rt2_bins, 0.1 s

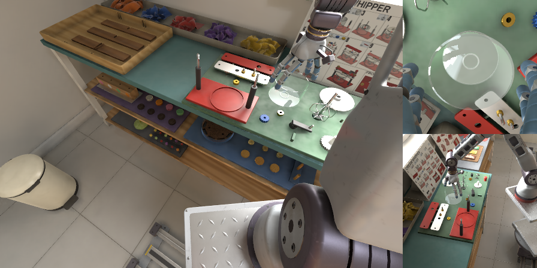R 794 -187 106, 0 0 -100, -24 97 0, 126, tips 19 -74 147, 18 74 147, -18 74 147, -18 -74 147. Head -5 56. Camera 301 184 534, 55 -5 -83, -9 -100 0

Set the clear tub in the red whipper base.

0 128 128 124 128 128 128 0 128 128 128 128 128 128 128 128 128 128 128 128 128 128
